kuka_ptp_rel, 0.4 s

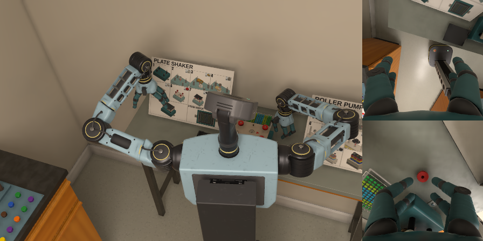R joints 78 46 -97 94 -99 74 16, 487 -207 39, 0 1 -100, -83 -55 -1, 34, tips 18 -25 131, 19 25 131, -19 24 131, -19 -24 131. L joints 110 77 -79 113 -73 116 -50, 379 346 345, 0 0 -100, 0 -100 0, 112, tips 19 66 131, 19 -66 131, -19 -66 131, -19 66 131. Torso joints 779. Base. Camera -830 -96 1638, 64 17 -75, 12 -98 -12

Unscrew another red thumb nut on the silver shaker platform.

R: PTP_REL {A1 6.91, A2 -0.88, A3 2.20, A4 2.88, A5 5.18, A6 7.15, A7 14.76}
R: GRIP(37.6)
L: PTP_REL {A1 0.07, A2 -0.18, A3 0.04, A4 -0.26, A5 0.02, A6 0.14, A7 -0.05}
SET_torso({t1 -1.2})
